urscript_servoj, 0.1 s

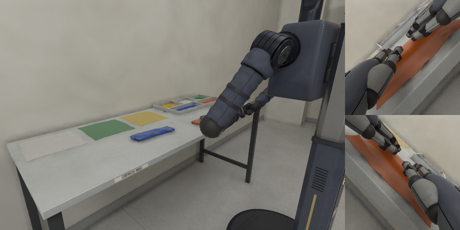R joints 58 46 -114 106 -34 -41 109, 481 -108 781, 35 20 -91, 79 46 41, 30, tips 55 104 74, 27 144 96, 4 153 102, -18 145 97, -40 123 85. L joints 21 29 -73 106 -30 -60 78, 464 31 782, 40 -8 -91, -89 18 -41, 30, tips 55 -104 74, 27 -143 97, 4 -154 102, -18 -145 97, -40 -123 85. Torso joints 736. Base. Camera -277 908 1211, 76 -58 -29, -61 -80 0
servoj([1.0141, 0.8029, -1.9833, 1.8529, -0.6017, -0.7140, 1.9077]) # right
rq_move(176) # right
set_thumb([0.055, 0.104, 0.074]) # right
set_index([0.027, 0.144, 0.096]) # right
set_middle([0.004, 0.153, 0.102]) # right
set_ring([-0.018, 0.145, 0.097]) # right
set_little([-0.040, 0.123, 0.085]) # right
servoj([0.3679, 0.5037, -1.2662, 1.8575, -0.5292, -1.0546, 1.3568]) # left
rq_move(176) # left
set_thumb([0.055, -0.104, 0.074]) # left
set_index([0.027, -0.143, 0.097]) # left
set_middle([0.004, -0.154, 0.102]) # left
set_ring([-0.018, -0.145, 0.097]) # left
set_little([-0.040, -0.123, 0.085]) # left
set_torso([0.736])
set_base([0.000, 0.000, 0.0000])

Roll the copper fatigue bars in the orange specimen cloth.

servoj([1.0042, 0.8117, -1.9831, 1.8635, -0.6120, -0.7208, 1.9083]) # right
rq_move(177) # right
set_index([0.027, 0.143, 0.096]) # right
set_middle([0.004, 0.153, 0.103]) # right
set_little([-0.040, 0.125, 0.084]) # right
servoj([0.3562, 0.5021, -1.2694, 1.8632, -0.5422, -1.0616, 1.3595]) # left
rq_move(175) # left
set_thumb([0.056, -0.104, 0.074]) # left
set_index([0.027, -0.143, 0.096]) # left
set_base([0.000, 0.000, -0.0001])
